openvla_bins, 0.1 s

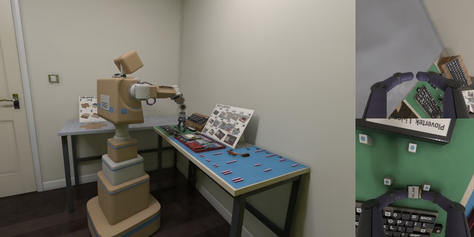R 36 125 1497, -4 98 18, 53 18 -83, 24, tips 0 -22 130, 0 19 130. L -266 -157 1795, 55 72 42, 84 -48 -26, 4, tips 0 11 130, 0 -10 131. Base. Camera 400, 4 -98 -19

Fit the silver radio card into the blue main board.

128 122 124 128 126 128 18 128 128 128 128 128 128 128 128 128 128 128 128 9 128 128 128 128 128 128 128 128 128
